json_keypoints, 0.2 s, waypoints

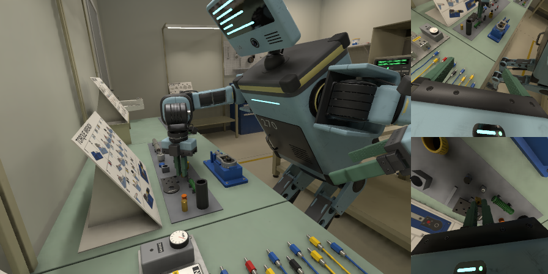R 502 -13 45, 0 -1 -100, -77 64 -1, 11. L 274 406 195, 34 -75 -58, -91 -41 0, 110. Base. Camera 631 651 368, -31 -91 -28, -94 34 -6
{"right": {"points": [501.6, -12.3, 165.4, 513.9, -22.9, 45.5, 490.2, -3.1, 45.3]}, "left": {"points": [233.9, 495.0, 264.1, 214.9, 379.0, 194.8, 333.6, 432.1, 195.3]}, "base": [0.0, 0.0, 0.000]}

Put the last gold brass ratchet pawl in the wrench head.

{"right": {"points": [501.2, -12.0, 174.7, 508.2, -20.1, 54.8, 494.7, -5.3, 54.7]}, "left": {"points": [233.7, 495.2, 264.0, 214.8, 379.1, 194.7, 333.4, 432.2, 195.3]}, "base": [0.0, -0.1, 0.000]}
